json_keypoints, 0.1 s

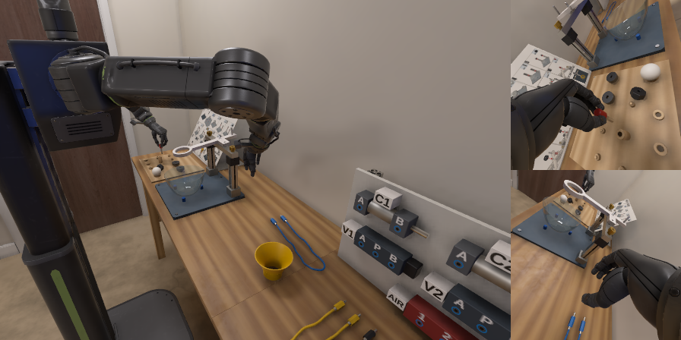R 475 -165 215, 0 0 -100, 27 96 0, 38, tips 12 14 105, 18 65 106, 4 64 106, -11 66 103, -23 67 92. L 347 522 111, 0 0 -100, -65 76 0, 8, tips 13 -28 105, 20 -48 106, 5 -49 105, -8 -36 47, -18 -35 43. Base. Camera 59 -813 590, 50 75 -44, 83 -55 2
{"right": {"points": [474.5, -164.5, 334.8, 466.7, -192.6, 214.8, 482.6, -136.9, 214.7], "thumb": [12.4, 13.9, 104.8], "index": [17.9, 64.6, 105.9], "middle": [3.9, 64.3, 105.7], "ring": [-10.6, 65.6, 102.6], "little": [-22.9, 66.6, 91.8]}, "left": {"points": [346.6, 521.5, 231.3, 337.4, 532.3, 111.2, 356.1, 510.8, 111.3], "thumb": [12.7, -27.9, 104.6], "index": [20.0, -48.4, 105.9], "middle": [5.1, -49.5, 105.0], "ring": [-8.3, -35.8, 46.7], "little": [-18.2, -34.7, 42.8]}, "base": [0.0, 0.0, 0.000]}

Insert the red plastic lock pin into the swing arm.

{"right": {"points": [474.5, -165.0, 334.7, 466.6, -193.2, 214.8, 482.6, -137.0, 214.7], "thumb": [12.4, 13.2, 104.7], "middle": [3.9, 64.4, 105.7], "ring": [-10.6, 65.7, 102.6], "little": [-23.0, 67.2, 91.8]}, "left": {"points": [368.1, 467.9, 263.2, 362.6, 476.1, 143.2, 373.7, 459.5, 143.2], "thumb": [14.7, -41.1, 100.6], "index": [18.6, -41.2, 103.5], "middle": [4.9, -43.8, 102.3], "ring": [-8.3, -35.8, 46.6], "little": [-17.6, -34.0, 43.6]}, "base": [0.1, 0.1, 0.000]}
